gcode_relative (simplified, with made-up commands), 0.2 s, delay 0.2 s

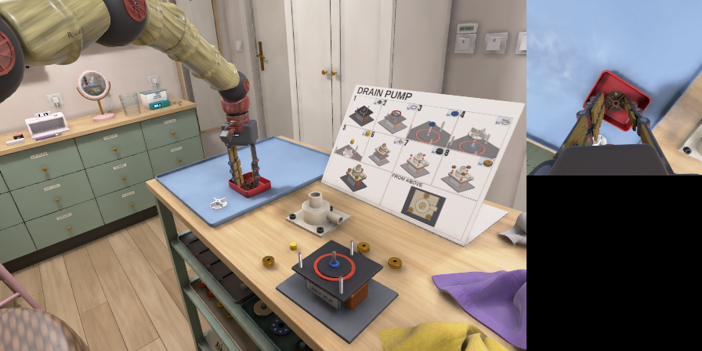R 714 384 35, 1 0 -100, 52 -85 0, 42. Camera 209 -385 466, 54 73 -42, 77 -63 -11

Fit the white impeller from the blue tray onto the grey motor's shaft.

G91 G1 X-1.5 Y-0.3 Z16.1
